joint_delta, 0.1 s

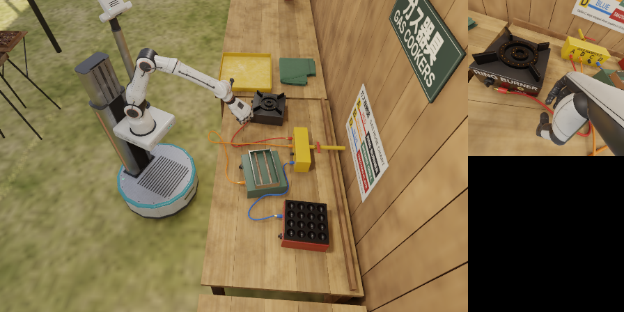R joints -25 20 100 -4 37 11, 613 317 887, -23 21 -95, 97 12 -21, 11, tips 24 43 155, 25 90 157, 9 62 106, -14 57 94, -30 56 85. Torso joints 423. Base. Camera 1221 -848 2212, -30 52 -80, 88 47 -2

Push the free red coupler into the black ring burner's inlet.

R494523470404530615500t500500500i500500500m500500500r500500500l500500500
